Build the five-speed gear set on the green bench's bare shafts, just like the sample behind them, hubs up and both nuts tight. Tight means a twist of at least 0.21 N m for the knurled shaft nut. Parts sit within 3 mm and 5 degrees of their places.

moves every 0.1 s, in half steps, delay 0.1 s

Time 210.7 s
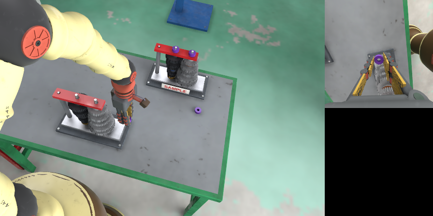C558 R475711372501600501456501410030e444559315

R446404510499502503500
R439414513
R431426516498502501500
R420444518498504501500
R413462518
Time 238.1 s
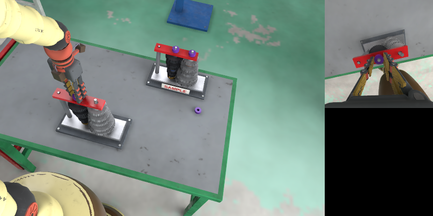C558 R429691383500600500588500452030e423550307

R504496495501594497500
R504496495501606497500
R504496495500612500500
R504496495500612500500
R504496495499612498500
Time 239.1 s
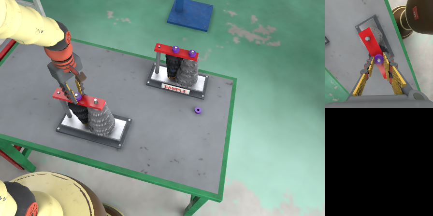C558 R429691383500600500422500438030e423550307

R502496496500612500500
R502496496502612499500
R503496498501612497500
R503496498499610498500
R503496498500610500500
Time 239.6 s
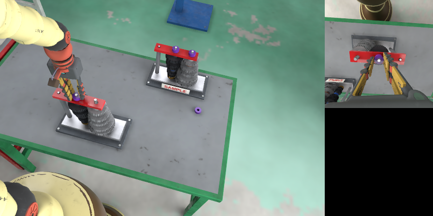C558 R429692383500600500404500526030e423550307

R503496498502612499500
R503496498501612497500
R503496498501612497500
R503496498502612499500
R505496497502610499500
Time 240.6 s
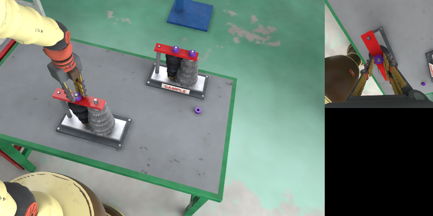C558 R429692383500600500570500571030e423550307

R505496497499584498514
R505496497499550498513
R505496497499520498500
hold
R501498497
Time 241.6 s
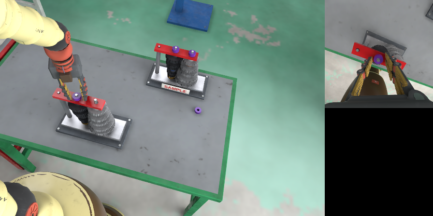C558 R429692383500600500599500517044e423550307

hold
hold
R501496497500466500500
R501496497500430500500
R501498497498408501500
R502498496498398501500
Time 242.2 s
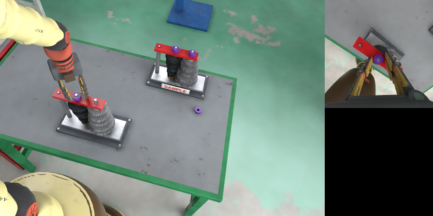C558 R429692383500600500587500550044e423550307

R503496498501392502500
R501496497501390502500
R501496497500392500500
R502498496498392501500
R502498496498392501500
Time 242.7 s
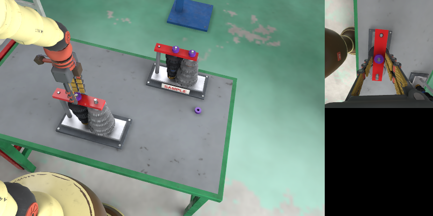C558 R429692382500600500492500600044e423550307

R502498499500392500500
R502496499501392502500
R501496497499392503500
R502496496500392500500
R502496496500390500500
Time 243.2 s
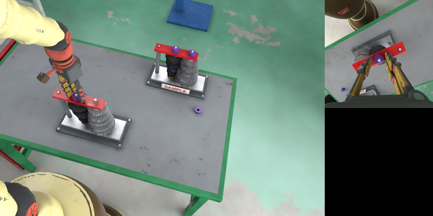C558 R429692383500600500416500554044e423550307

R501496497500390500500
R502498499500392500500
R502498499500392500500
R501498497498392501500
R501496497498392501500
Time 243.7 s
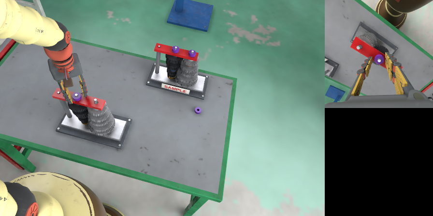C558 R429692383500600500411500455044e423550307

R502496496501392502500
R502496496501392502500
R501496497500392500500
R502498499500392500500
R502498499500390500500
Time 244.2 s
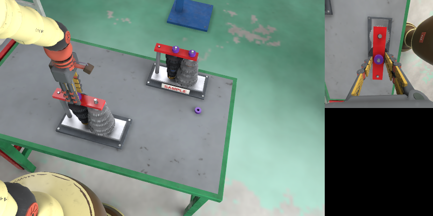C558 R429692382500600500493500400044e423550307

R501496497499390503500
R501496497499394503460
R502496496500404500460
R502498496500420500460
R501498497501452502500
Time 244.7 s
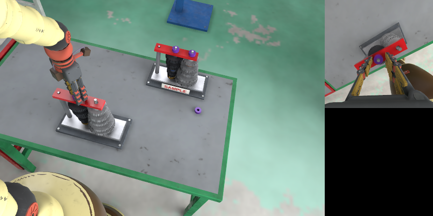C558 R429692382500600500578500438044e423550307

hold
R502496499500498500460
hold
hold
hold
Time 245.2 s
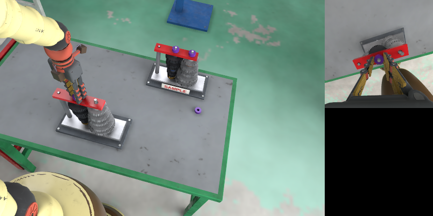C558 R429692383500600500586500450030e423550307

hold
hold
R504496495502534499500
R504496495502568499500
R504496495500588500500
R505496497500598500500
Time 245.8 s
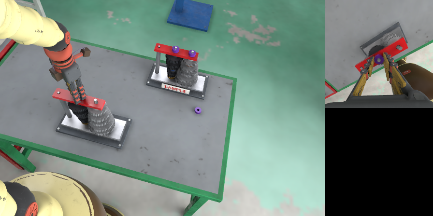C558 R429692383500600500559501419030e423550307

R504496495499604498500
R504496495499604498500
R504496495499604498500
R504496495499604498500
R504496495499604498500
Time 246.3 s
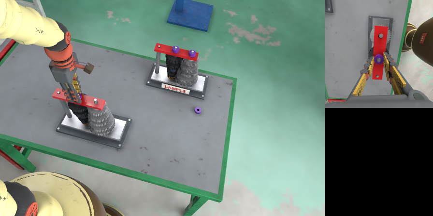C558 R429692383500600500466500406030e423550307

R504496495500606500500
R504496495500606500500
R502496496499604498500
R502496496499604498500
R502496496500604500500
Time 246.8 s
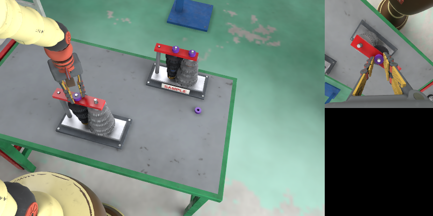C558 R429692383500600500406500466030e423550307

R502496496502604499500
R503496498501606497500
R503496498499606498500
R503496498500604500500
R503496498502604499500
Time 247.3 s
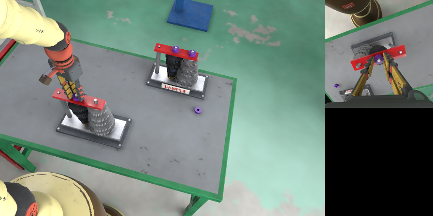C558 R429692383500600500419500559030e423550307

R503496498501602497500
R503496498501594497500
R503496498500582500500
R503496498500564500500
R505496497502548499500
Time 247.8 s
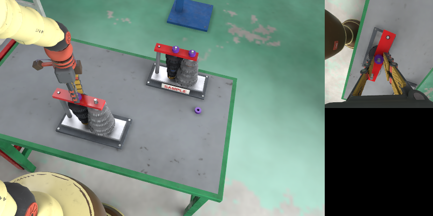C558 R429692383499600500496500600030e423550307

R505496497501532497500
R503496498499520498500
R503496498500516500500
R503496498500516500500
R503496498500514500500
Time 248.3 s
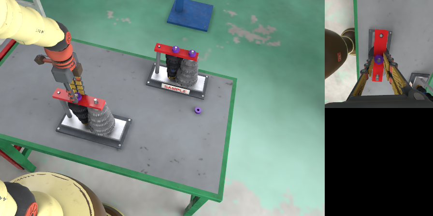C558 R429692383499600500515500599030e423550307

R501496497500496500500
hold
hold
hold
hold
R501496497500522500500
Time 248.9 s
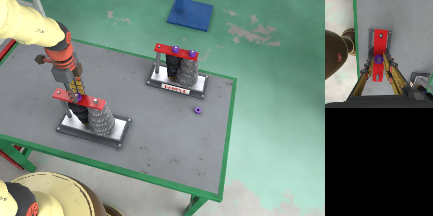C558 R429692383499600500515500599030e423550307

R501498497500546500500
R501498497500556500500
R502498496500552500500
R502498496500534500500
hold
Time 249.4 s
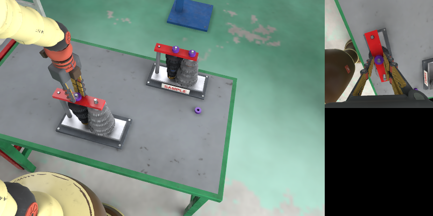C558 R429692383499600500551500586031e423550307

hold
R504498495500500500516
hold
hold
hold
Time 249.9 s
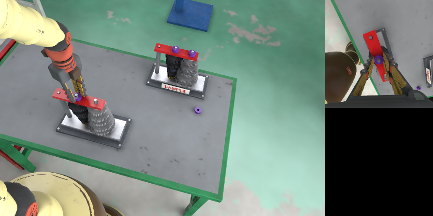C558 R429692383499600500554500584033e423550307

hold
hold
hold
hold
hold
R502486499
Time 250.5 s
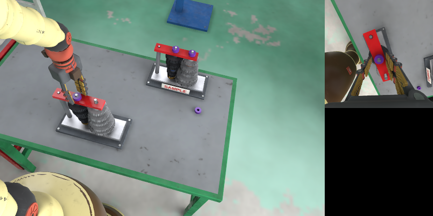C558 R429692382499600500554500584046e423550307

R503474498502498499500
R514466500502494499500
R527464501500490500500
R545464506500484500500
R563470510500478500500
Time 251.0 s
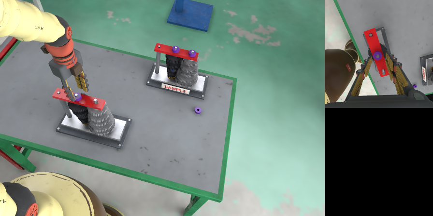C558 R432686383500600501550500586046e424548304

R581484513500470500500
R592500515499464498500
R597514514499464498500
R599524515499464498500
R599532515500462500500
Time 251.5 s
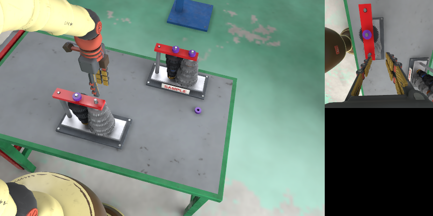C558 R457685387499600500521500598046e433551310

R598540513502462499500
R598544513501462497500
R598546513501462497500
R598548516501462497500
R598548516502462499500
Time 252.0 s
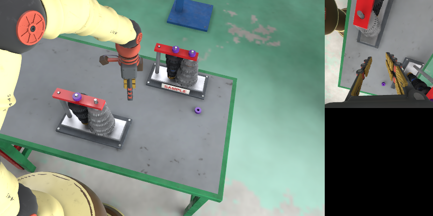C558 R481695391499600500488500599046e445558320

R598548516502462499500
R598548516501462497500
R597548514501462497500
R597546514503462498500
R596546517503462498500
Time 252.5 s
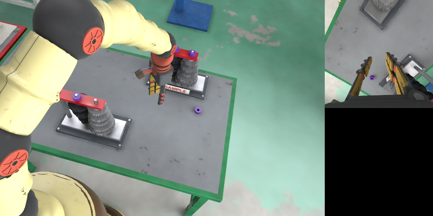C558 R511710396499600499451500587046e466575332

R596546517501462497500
R596548517501462497500
R596548517503464498500
R593546516503464498500
R589544514501464497500
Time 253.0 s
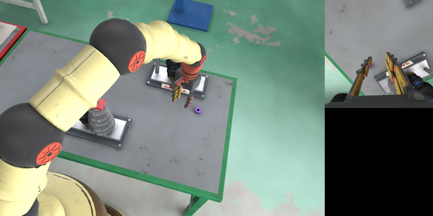C558 R536722400499600500426499567046e480590337

R577538513501468497500
R559530513502476496500
R540518509502484496500
R522510504501490497500
R508502502
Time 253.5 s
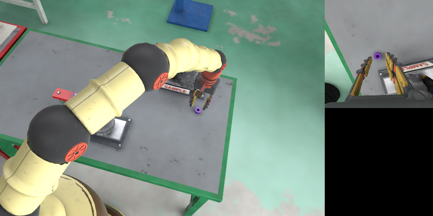C558 R556732403499600500411500546046e492606341

R500498500502498499500
hold
hold
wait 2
R496496501
hold
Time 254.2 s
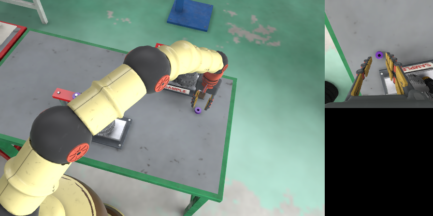C558 R557733404500600500410500543046e492608341

R494494499
hold
hold
hold
R499502498
R498510497
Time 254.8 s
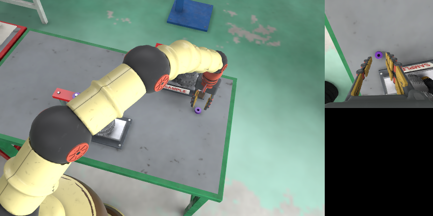C558 R556733404500600500410500543046e492608341

R496520498
R496526498
R496530498
R498528497
R498520497
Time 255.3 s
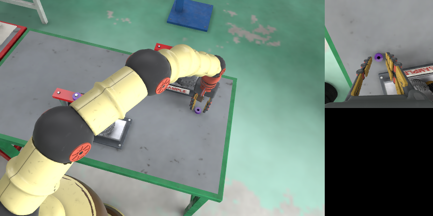C558 R556740404500600500410500543046e493612342

R498512497
hold
R496498498
R496496498500500500476
hold
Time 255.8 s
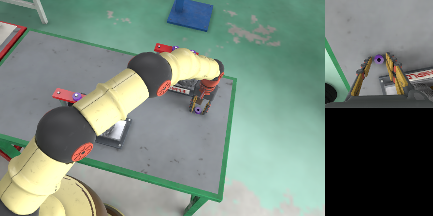C558 R556744403500600500410500543046e494614342

hold
hold
hold
hold
R497496499
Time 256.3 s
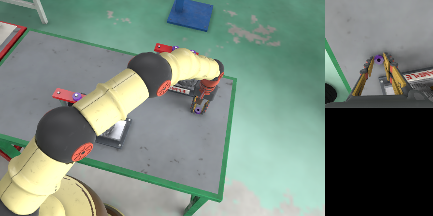C558 R556744403500600500410500543031e494614342

hold
hold
hold
R496488498
R491478497502496499500
R478466493502492499500
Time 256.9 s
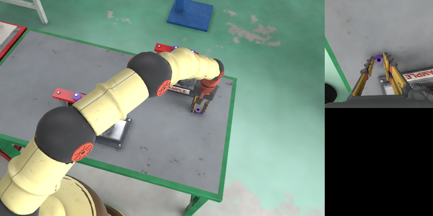C558 R556743403500600500410500543031e494614342

R463458489499486498500
R447450486497480499500
R433444483498474501500
R418442479499468503500
R409442477499464503500
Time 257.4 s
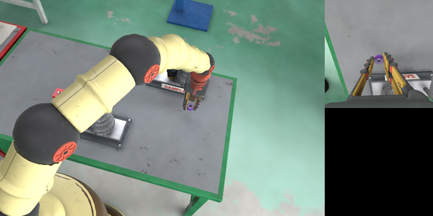C558 R540729400501600501403501522031e483594338

R408444475498462501500
R405444475498462501500
R405446475498462501500
R407446477498462501500
R407444477498462504500
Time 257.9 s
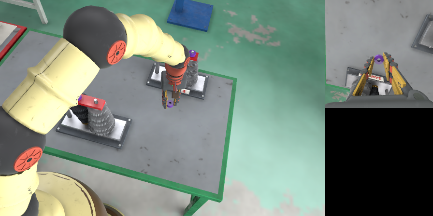C558 R518716394502600501400502490031e470578333

R407444477498462504500
R407444477498462501500
R405446475498462501500
R407446474498462501500
R408446475498462504500
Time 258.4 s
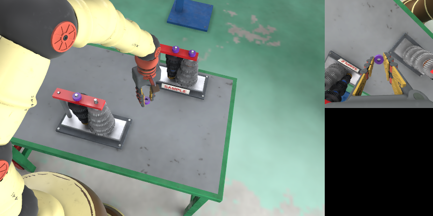C558 R492702388502600501410502456031e453563323

R408444478498462504500
R408446478499462503500
R408448475498462501500
R410454474498462501500
R414464476499464503500
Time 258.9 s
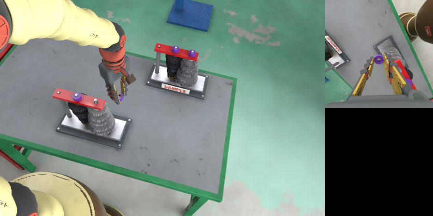C558 R467689382502600501432502427031e437552309

R420476479498468504500
R435486483498472504500
R452494487499478503500
R470500491499486503500
R483502492498492501500
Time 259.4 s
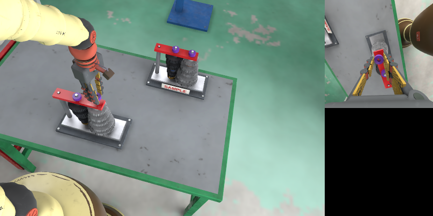C558 R448685378501600500453501412031e428547301

R492502496
hold
hold
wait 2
R503496498
R505496497
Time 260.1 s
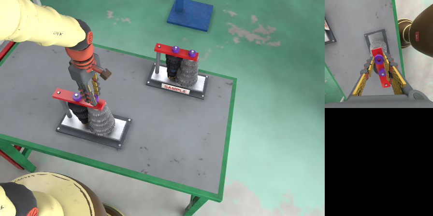C558 R447685377500600500455500411031e427548301

R507498495
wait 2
R501496497
hold
R502500499
R503504498
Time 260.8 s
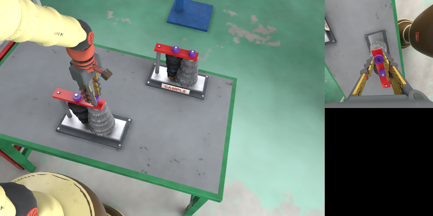C558 R447685377501600500455500411031e428548301

R503508498
R502508499
R502508499
R501508497
R502508496
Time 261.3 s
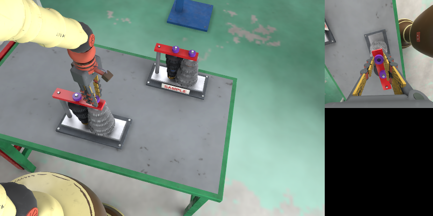C558 R448688378500600499455500411031e428548303

R502508496
R501508497
R501506497
R502496496
hold
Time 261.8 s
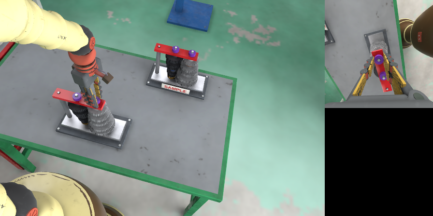C558 R448690378500600500455500411031e428549304

hold
hold
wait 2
R501498497500534500500
R501498497502568499500
R501498497502588499500
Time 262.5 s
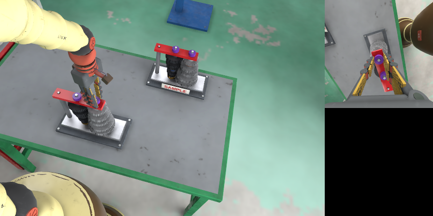C558 R448690378501600500440500420031e428549304

R501498497502600499500
R502498499502604499500
R503498498502604499500
R503498498503606501500
R503498498502606499500
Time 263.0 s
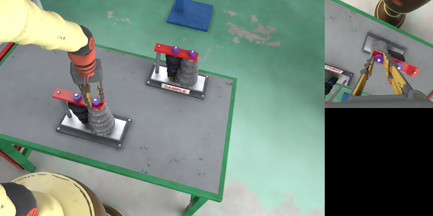C558 R447690377500600500400500493031e428549304

R504498499502606499500
R504498499502604499500
R504498499502604499500
R506498498502600499500
R506498498502576499500
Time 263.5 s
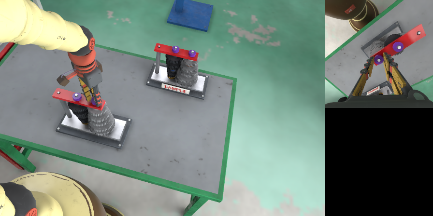C558 R447690378500600500448500585031e429549304

R506498498501550497500
R505498497501538497500
R505498497502534499500
R505498497500534500500
R505498497500540500500
